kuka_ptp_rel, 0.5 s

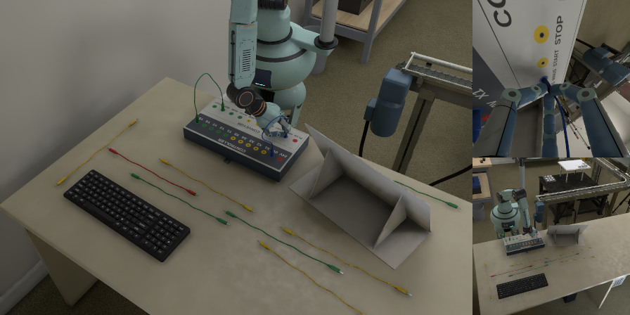R joints -18 49 115 49 46 -173, 271 246 90, -49 43 -76, -65 40 64, 6, tips 0 -16 147, 10 1 142, -7 -1 141. Torso joints 311. Base. Camera 1336 759 1147, -58 -39 -71, -56 83 0

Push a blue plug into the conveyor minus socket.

PTP_REL {A1 0.03, A2 -1.04, A3 0.69, A4 -0.25, A5 0.23, A6 0.33}
GRIP(18.1)
SET_index({index_x 7.0, index_y 5.3, index_z 3.6})
SET_middle({middle_x -7.4, middle_y 6.0, middle_z 5.1})
